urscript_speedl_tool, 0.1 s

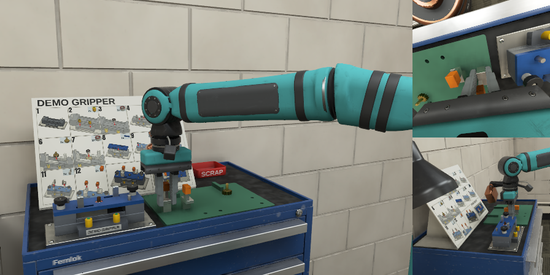R -92 293 793, 0 100 -1, -90 0 -43, 21. Camera 323, 0 18 98, 100 -1 0

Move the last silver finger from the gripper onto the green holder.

speedl(in_tool([0.000, 0.000, 0.000, 0.00, 0.00, 0.00]), a=5)
rq_move(176)
